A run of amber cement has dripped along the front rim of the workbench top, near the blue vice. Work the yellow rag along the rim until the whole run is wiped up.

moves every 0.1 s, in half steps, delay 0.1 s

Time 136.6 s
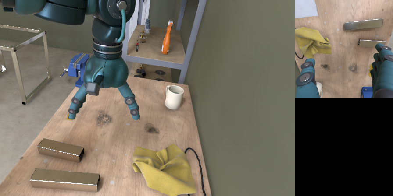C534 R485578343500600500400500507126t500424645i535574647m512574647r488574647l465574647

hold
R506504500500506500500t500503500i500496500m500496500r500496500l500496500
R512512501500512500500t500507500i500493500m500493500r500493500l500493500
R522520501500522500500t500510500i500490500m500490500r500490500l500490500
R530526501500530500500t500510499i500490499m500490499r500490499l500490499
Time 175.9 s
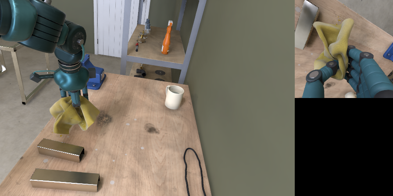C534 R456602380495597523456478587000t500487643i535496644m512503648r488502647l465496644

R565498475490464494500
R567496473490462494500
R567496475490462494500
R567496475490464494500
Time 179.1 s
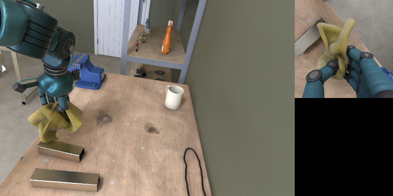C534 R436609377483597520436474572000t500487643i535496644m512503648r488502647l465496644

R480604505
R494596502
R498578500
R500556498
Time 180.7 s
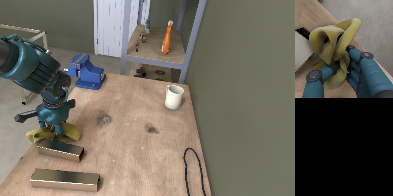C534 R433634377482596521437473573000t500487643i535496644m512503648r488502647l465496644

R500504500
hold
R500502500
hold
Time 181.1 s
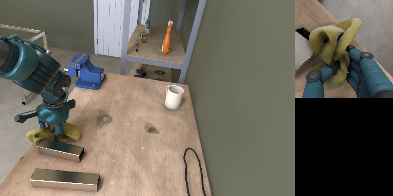C534 R433634377482596521437473573000t500487643i535496644m512503648r488502647l465496644

hold
hold
hold
hold
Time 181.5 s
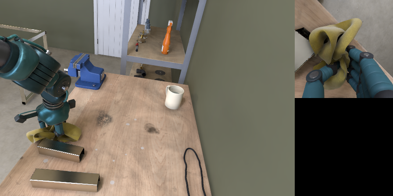C534 R433634377482596521437473573000t500487643i535496644m512503648r488502647l465496644

R500502504
R500502508
R501502514
R501502518
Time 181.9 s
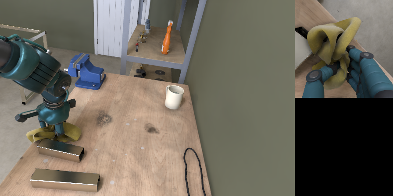C534 R433634379482596521437473573000t500487643i535496644m512503648r488502647l465496644

R501504520
R501504520
R501502518
R499502514
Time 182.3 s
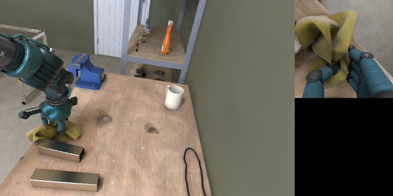C534 R433634383482596521437473573000t500487643i535496644m512503648r488502647l465496644

R500502508
hold
R500502502500502500500
hold
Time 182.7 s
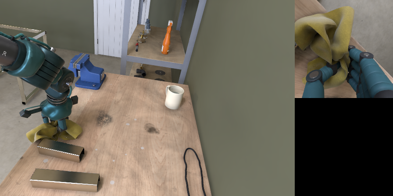C534 R433634383482596521438473573000t500487643i535496644m512503648r488502647l465496644

hold
hold
R502490500
R502478500
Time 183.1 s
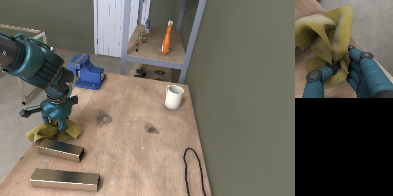C534 R433633383482596521438473573000t500487643i535496644m512503648r488502647l465496644

R504458500
R506438498
R510416496
R516402495500498500500
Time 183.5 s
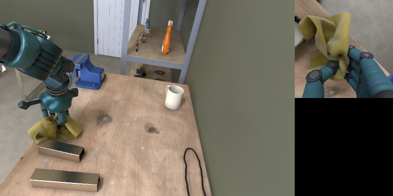C534 R435621383482596521438473573000t500487643i535496644m512503648r488502647l465496644

R533404488496488496500
R553412481494480492500
R575436476492476490500
R590460470492474490500
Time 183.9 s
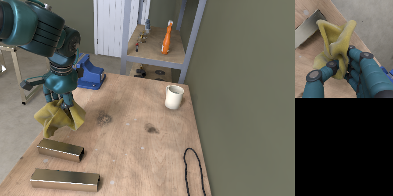C534 R445603379485598516428478566000t500487643i535496644m512503648r488502647l465496644

R600480465492472490500
R600490465492472490500
R602494465493472488500
R602494465493472488500
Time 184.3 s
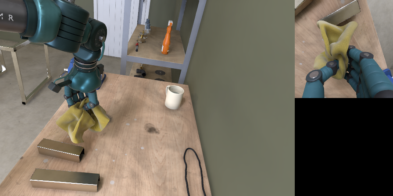C534 R467599372490599509415487550000t500487643i535496644m512503648r488502647l465496644

R600494465493474488500
R596494467493476488500
R583494472492478490500
R569496477492482492500
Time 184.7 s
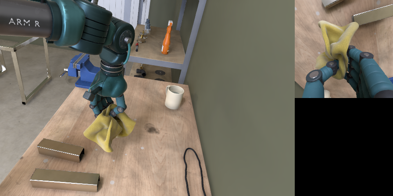C534 R487598364496600502406496534000t500487643i535496644m512503648r488502647l465496644

R549498484496488492500
R529498489498492494500
R514498495
hold
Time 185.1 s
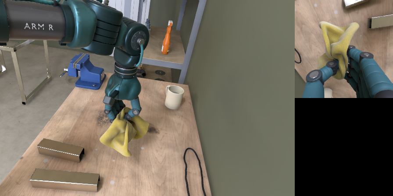C534 R494597362500600500404500528000t500487643i535496644m512503648r488502647l465496644

hold
hold
hold
R510502496
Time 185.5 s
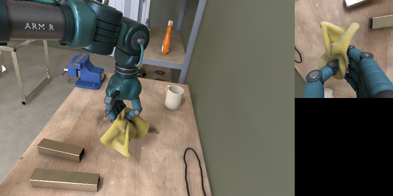C534 R494597362500600500404500528000t500487643i535496644m512503648r488502647l465496644

R524504493
R545506486
R561508481
R579518474
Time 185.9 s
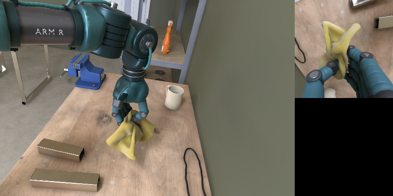C534 R503599359500600500404500528000t500487643i535496644m512503648r488502647l465496644

R592532470
R592552470
R579570476498498498500
R559588481
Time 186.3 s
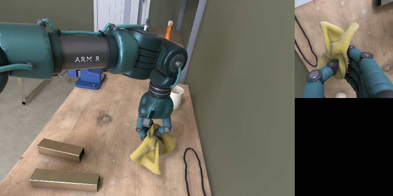C534 R521609353500600500404500528000t500487643i535496644m512503648r488502647l465496644

R541596488
R524588491
R514576495
R506552498
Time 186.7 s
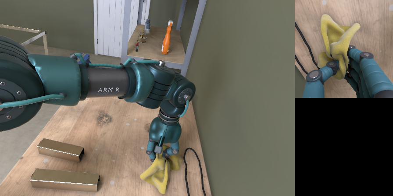C534 R528627351500600499404500527000t500487643i535496644m512503648r488502647l465496644

R502534500
R500514500
hold
R500500500
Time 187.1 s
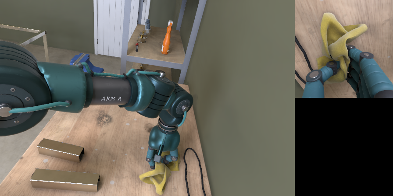C534 R528632351501600500404501527000t500487643i535496644m512503648r488502647l465496644

hold
hold
Rt500506497i500503501m500495497r500497498l500503501
Rt500499499i500512502m500505498r500506499l500512502
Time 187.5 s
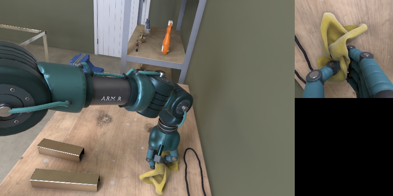C534 R528632351501600500404501527000t500487643i535496645m512503648r488502647l465496644

Rt500492501i500517502m500512499r500513500l500518502
Rt500490502i500520502m500513499r500514500l500521502
Ri500516501m500514500r500515501
Rt500494501m500509500r500509500
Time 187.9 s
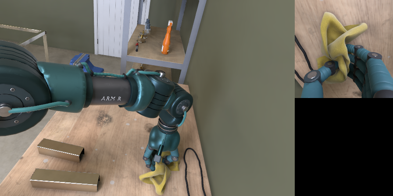C534 R528632351501600500404501527017t500480644i535516647m512516646r488515647l465516647

Rm500505500l500504500
hold
hold
hold
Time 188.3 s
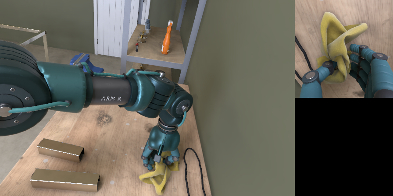C534 R528632351501600500404501527025t500477645i535520647m512521646r488520646l465520647

R500496500t500497500i500503500m500503500r500503500l500503500
R500490500t500493500i500507500m500506500r500507500l500507500
R500478500t500490500i500510500m500509500r500510500l500510500
R500468500t500488500i500511500m500511500r500511500l500511500
